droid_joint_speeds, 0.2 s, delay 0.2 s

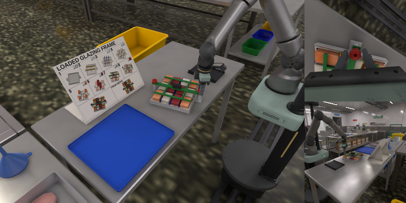R joints -6 33 47 118 -35 44 -141, 356 311 69, 0 0 -100, -59 81 0, 37. Torso joints 521. Base. Camera -4 1151 749, 48 -59 -65, -78 -63 -1

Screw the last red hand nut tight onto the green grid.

[0.00, 0.00, 0.00, 0.00, 0.00, 0.00, 0.00, 0.72, 0.000, 0.000, 0.000, 0.00]
